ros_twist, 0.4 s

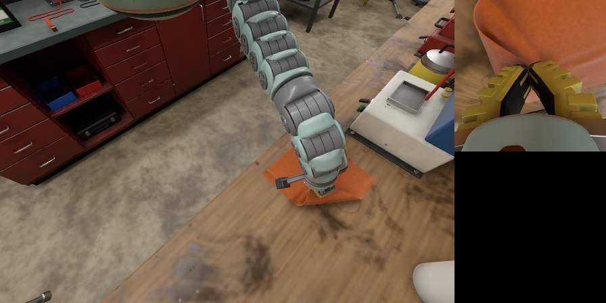R 440 -429 44, 36 13 -92, -35 94 0, 0. Camera 202 -629 522, -1 52 -85, 100 2 0

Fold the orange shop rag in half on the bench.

twist: {linear: {x: -0.034, y: 0.045, z: 0.006}, angular: {x: -0.03, y: 0.05, z: 0.69}}
gripper: {position: 0.000}
